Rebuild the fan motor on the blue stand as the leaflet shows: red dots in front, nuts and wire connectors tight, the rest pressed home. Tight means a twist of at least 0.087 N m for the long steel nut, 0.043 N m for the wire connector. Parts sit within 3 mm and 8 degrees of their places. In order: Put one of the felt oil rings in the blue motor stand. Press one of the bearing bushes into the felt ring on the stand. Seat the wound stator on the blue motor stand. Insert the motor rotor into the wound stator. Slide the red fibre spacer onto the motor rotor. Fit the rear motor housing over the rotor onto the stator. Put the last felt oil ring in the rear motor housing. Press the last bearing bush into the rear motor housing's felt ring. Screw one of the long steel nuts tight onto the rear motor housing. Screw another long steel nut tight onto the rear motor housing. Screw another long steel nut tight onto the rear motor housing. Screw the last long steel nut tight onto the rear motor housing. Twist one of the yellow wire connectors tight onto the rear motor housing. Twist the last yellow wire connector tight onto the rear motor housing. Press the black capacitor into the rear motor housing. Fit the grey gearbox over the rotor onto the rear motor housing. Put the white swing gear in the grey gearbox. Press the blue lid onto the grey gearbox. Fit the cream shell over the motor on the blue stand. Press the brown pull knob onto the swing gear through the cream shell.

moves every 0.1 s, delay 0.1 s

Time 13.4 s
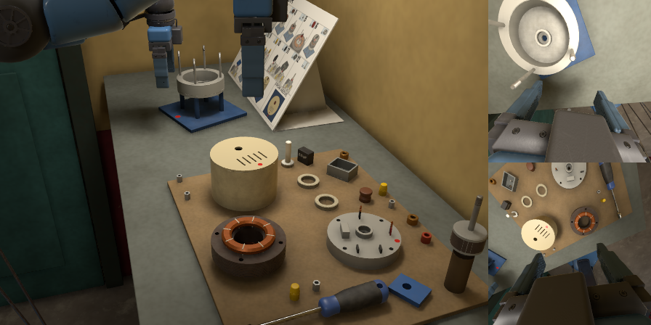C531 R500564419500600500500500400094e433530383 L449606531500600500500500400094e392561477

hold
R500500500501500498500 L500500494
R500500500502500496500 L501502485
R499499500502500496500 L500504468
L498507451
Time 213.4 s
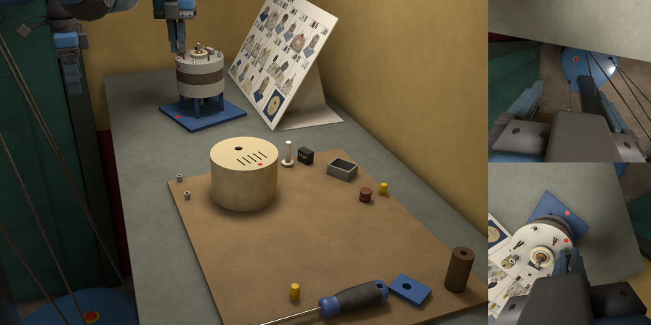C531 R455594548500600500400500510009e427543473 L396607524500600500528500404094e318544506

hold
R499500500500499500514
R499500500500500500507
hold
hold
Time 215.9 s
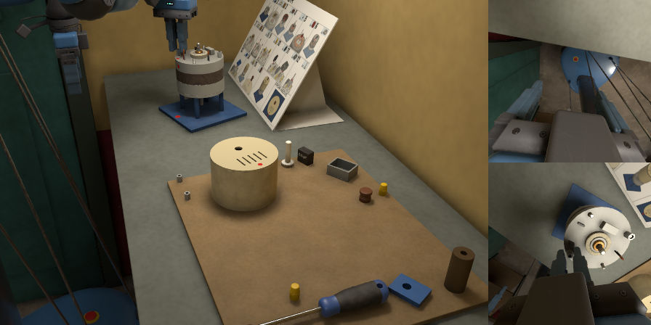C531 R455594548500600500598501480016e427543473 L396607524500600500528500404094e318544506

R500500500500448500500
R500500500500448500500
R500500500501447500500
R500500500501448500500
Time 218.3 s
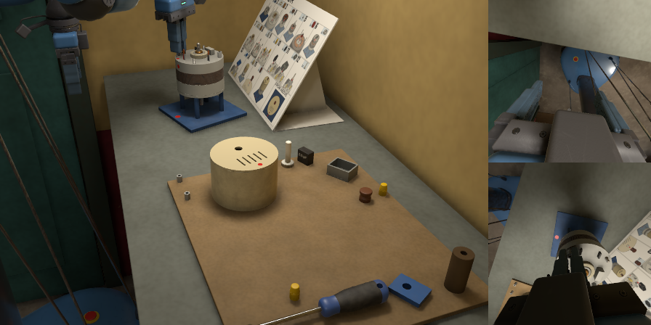C531 R455594548500600500559500581009e427543473 L396607524500600500528500404094e318544506

R500499500500552500500
R500499500500552500500
R500499500500553500500
R500499500500553500500
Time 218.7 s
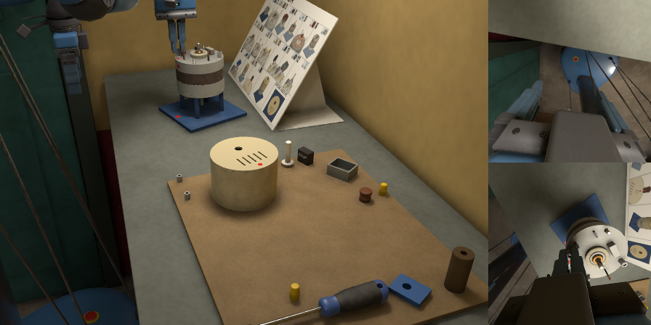C531 R455594548500600500599500514009e427543473 L396607524500600500528500404094e318544506

R500499500500552501500
R500500500500552501500
R500500500500552500500
R500500500500552500500
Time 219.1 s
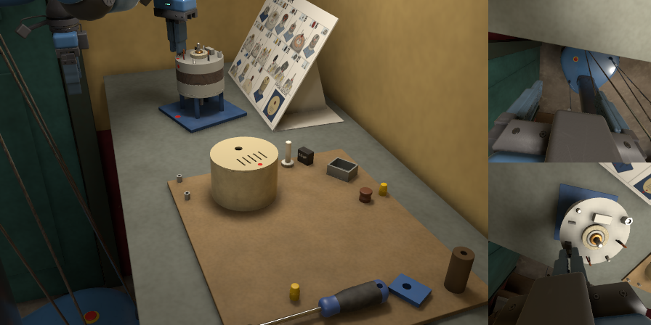C531 R455594548500600500579500438009e427543473 L396607524500600500528500404094e318544506

R500500500500553500500
R500500500500553500500
R500500500500552500500
R500500500500552500500
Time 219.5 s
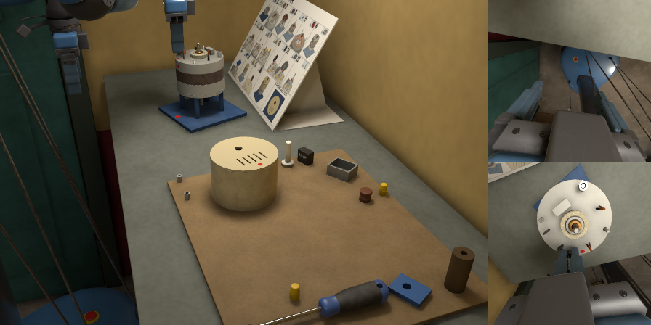C531 R455594548500600500510500400009e427543473 L396607524500600500528500404094e318544506

R500500500500553500500
R500500500500553500500
R500499500500552500500
R500499500500552500500
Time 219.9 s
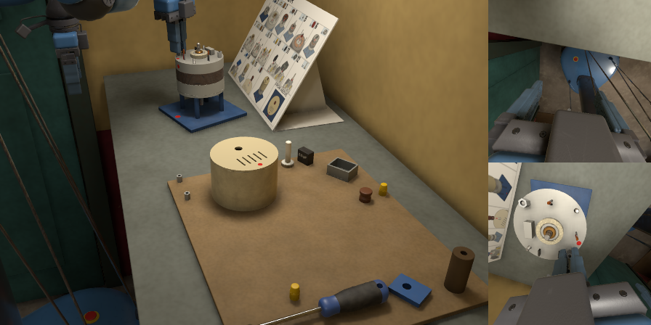C531 R455594548500600500435500424009e427543473 L396607524500600500528500404094e318544506

R500499500500552500500
R500500500500553500500
R500500499500549500500
R500500499500530500500
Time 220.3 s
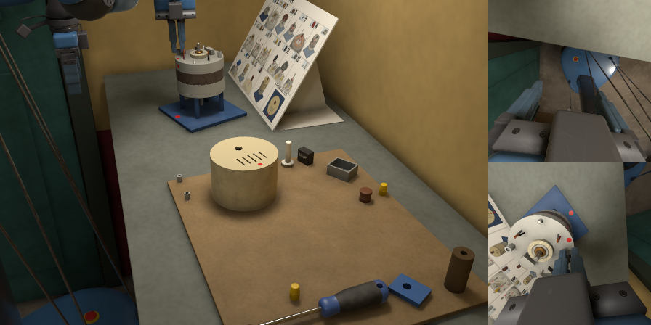C531 R455594548500600500400500494009e427543473 L396607524500600500528500404094e318544506

R500500499500510500500
hold
hold
R500500500500500500515
R500500500500500500507
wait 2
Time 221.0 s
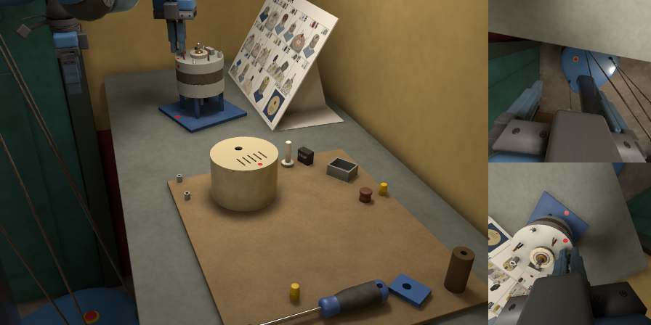C531 R455594548500600500401500511009e427543473 L396607524500600500528500404094e318544506

hold
hold
R500499499500488500500
R500499499500466500500
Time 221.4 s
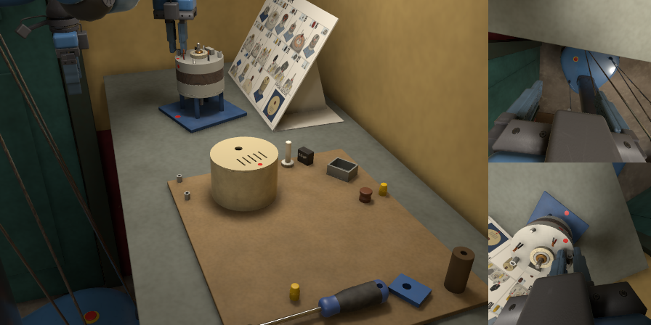C531 R455594548500600500401500511016e427543473 L396607524500600500528500404094e318544506

R500500500500452500500
R500500500500449500500
R500499500500448500500
R500499500500447500500
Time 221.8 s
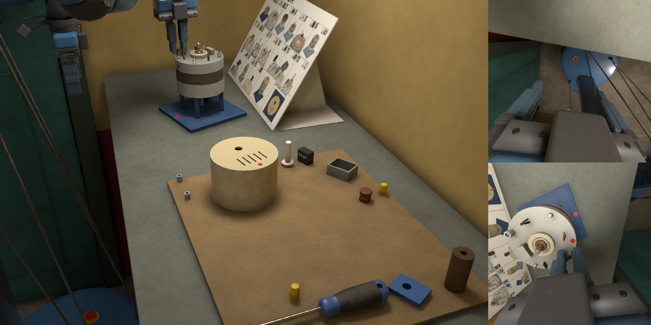C531 R455594548500600500413500450016e427543473 L396607524500600500528500404094e318544506

R500500500500447500500
R499500500500448500500
R500499500500448500500
R500499500500448500500
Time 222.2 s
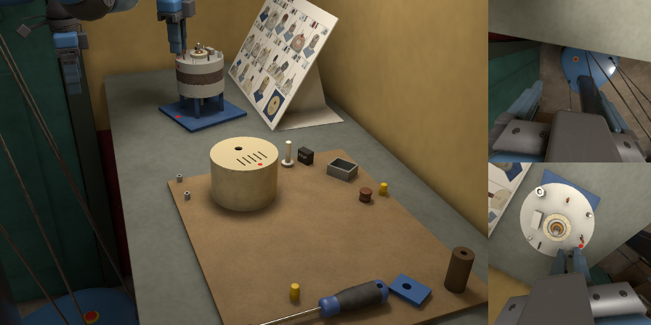C531 R455594548500600500467500406016e427543473 L396607524500600500528500404094e318544506

R500500500500448500500
R500500500500447500500
R500499500500447500500
R500499500500448500500
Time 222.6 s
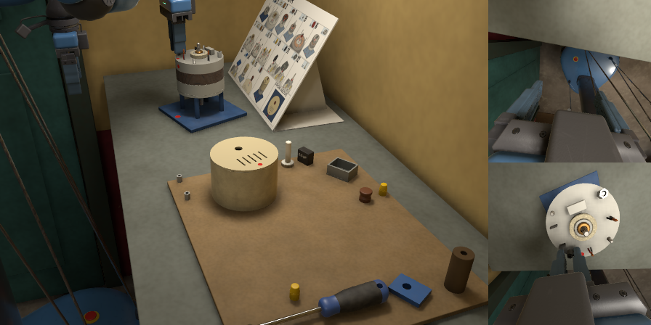C531 R455594548500600500554500416016e427543473 L396607524500600500528500404094e318544506

R500500500500448500500
R500500499500448500500
R500500499500448500500
R500500500501447500500
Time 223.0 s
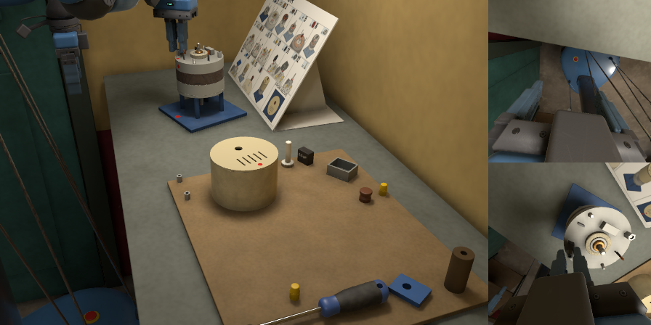C531 R455594548500600500598500480016e427543473 L396607524500600500528500404094e318544506

R500500500501447500500
R500499500500448499500
R500499500500448499500
R499500500500448500500
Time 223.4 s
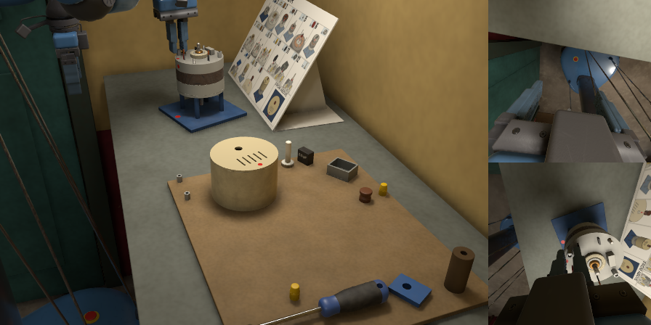C531 R455594548500600500582500557016e427543473 L396607524500600500528500404094e318544506

R499500500500448500500
R500500500500447500500
R500500500500447500500
R500500500500448500500
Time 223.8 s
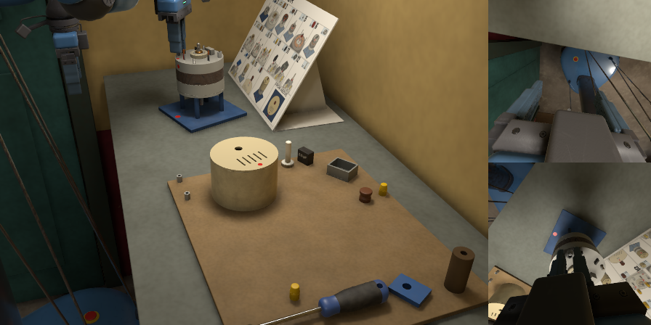C531 R455594548500600500516500599016e427543473 L396607524500600500528500404094e318544506

R500499500500460500500
R500499500500481500500
R500500500501495500500
hold
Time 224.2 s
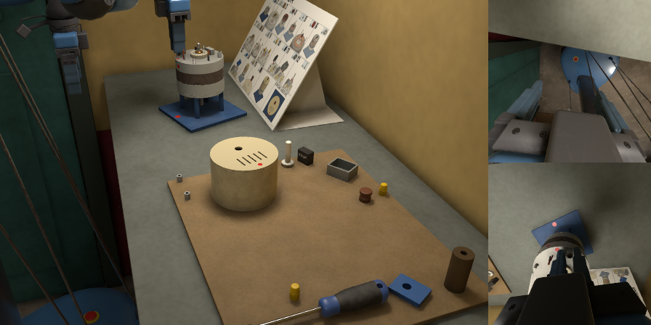C531 R455594548499600500460500592016e427543474 L396607524500600500528500404094e318544506

R500500499500500500484
hold
hold
hold
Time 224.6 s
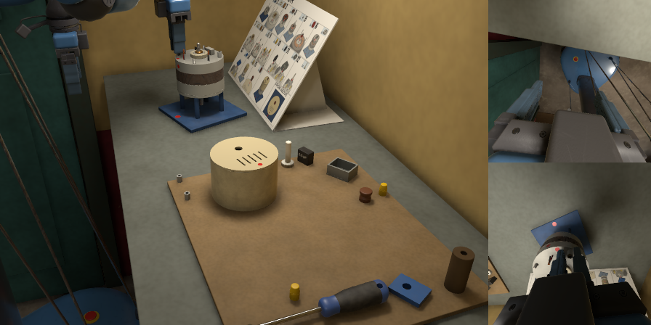C531 R455594548499600500459500591014e427543473 L396607524500600500528500404094e318544506

hold
hold
R500500500500513500500
R500500500500534500500
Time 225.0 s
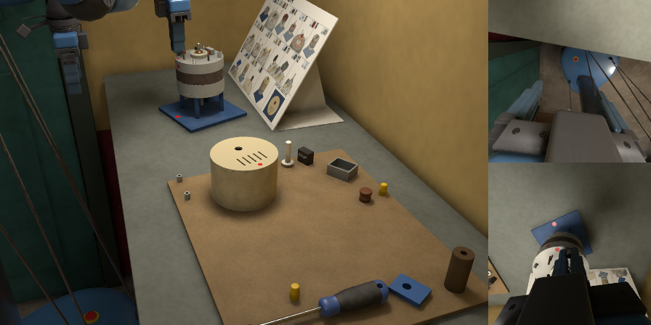C531 R455594548499600500462500593009e427543473 L396607524500600500528500404094e318544506

R500499500500548500500
R501499500500552500500
R501499500499552500500
R501499500499552500500
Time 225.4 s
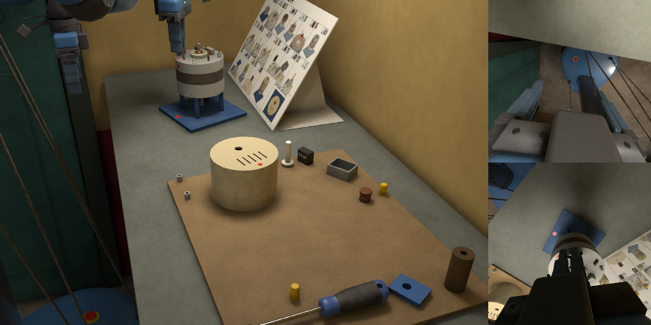C531 R455594548500600501532500595009e427543473 L396607524500600500528500404094e318544506

R500499500500552500500
R500499500500552500500
R500499500500553500500
R500499499500553500500
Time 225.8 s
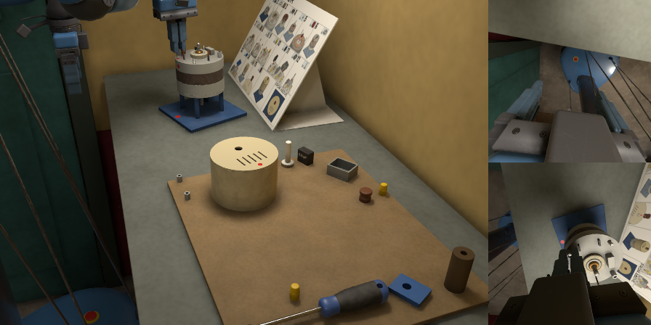C531 R455594548500600500586500552009e427543473 L396607524500600500528500404094e318544506

R500499499500552500500
R500499499500552500500
R500499499500552501500
R500499499500553501500
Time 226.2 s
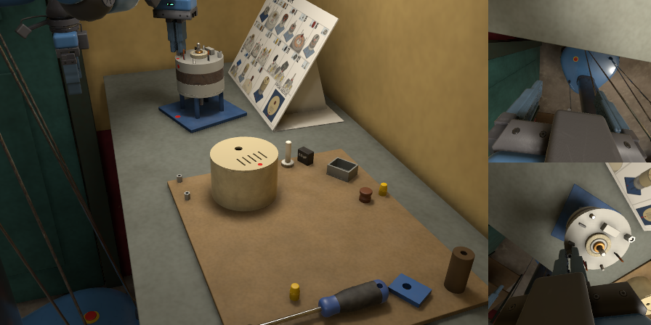C531 R455594548500600500593500464009e427543473 L396607525500600500528500404094e318544506

R500499499500553500500
R499499499500552500500
R499500499500552500500
R499500500500552501500
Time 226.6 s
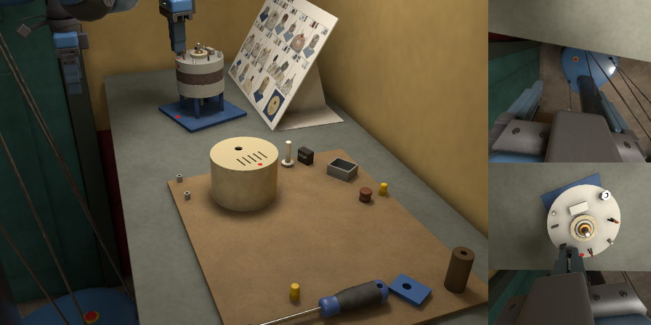C531 R455594548500600501548500412009e427543473 L396607525500600500528500404094e318544506

R499500500500553501500
R500499500500553500500
R500499500500552500500
R500500500500552500500
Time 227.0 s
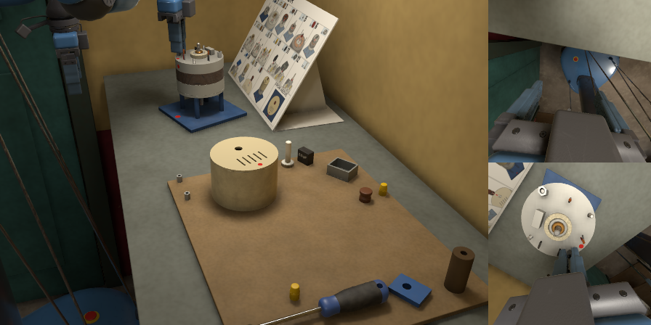C531 R455594548500600500460500408009e427543473 L396607524500600500528500404094e318544506

R500500500500553500500
R500499500500553500500
R500499500500552500500
R500499501500552500500
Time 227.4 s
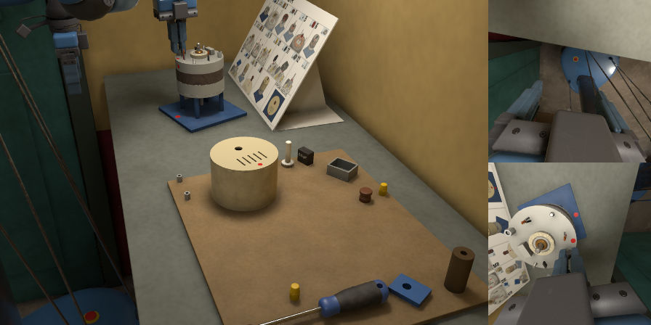C531 R455594548500600500406500465009e427543473 L396607524500600500528500404094e318544506

R500499501500541500500
R500499501500519500500
hold
hold
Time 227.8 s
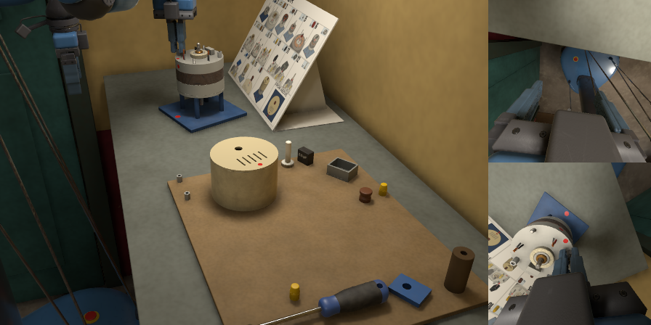C531 R455594548500600500401500511009e427543474 L396607524500600500528500404094e318544506

R500499501501500500514
R500499501501500500507
hold
hold
hold
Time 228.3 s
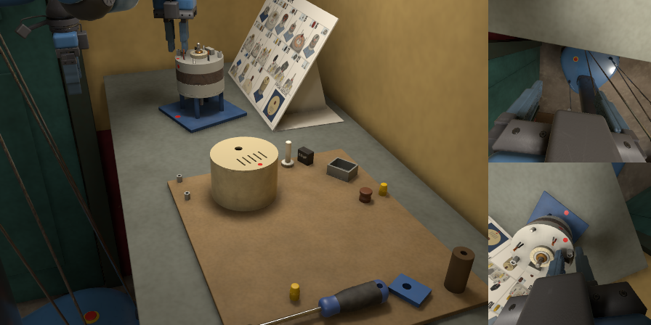C531 R455594548500600500401500511016e427543473 L396607524500600500528500404094e318544506

hold
R500500499500496500500
R500500499500478500500
R500500500500458500500
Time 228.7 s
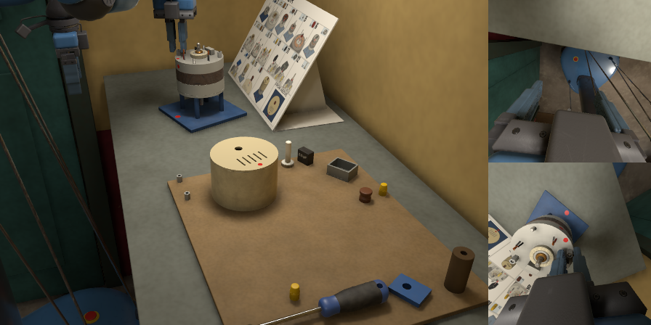C531 R455594548500600500400500504016e427543473 L396607524500600500528500404094e318544506

R500500500500449500500
R500499500500448500500
R500499499500448500500
R500500499500447500500
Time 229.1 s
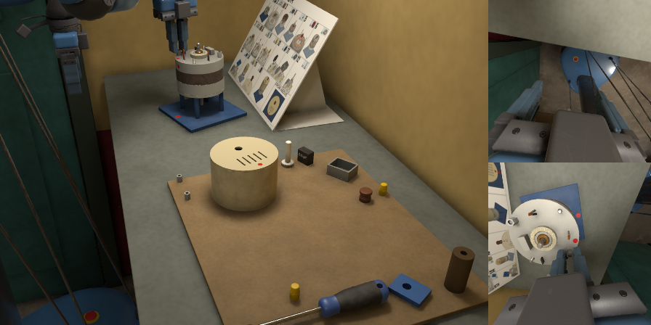C531 R455594548500600500425500434016e427543473 L396607524500600500528500404094e318544506

R500500499500447500500
R500500500500448500500
R500500500500448500500
R500499500501448500500
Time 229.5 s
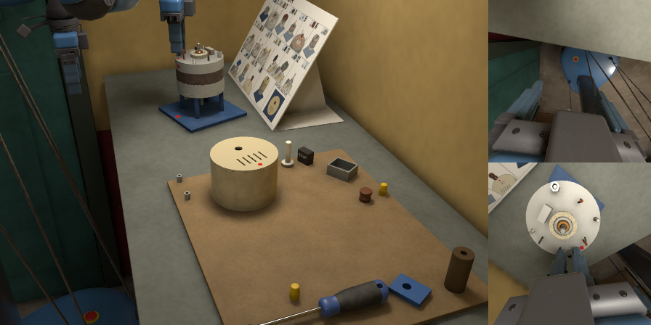C531 R455594548500600500496500400016e428543473 L396607524500600500528500404094e318544506

R500499500501448500500
R500500499500447499500
R500500499500447499500
R500500500500448500500
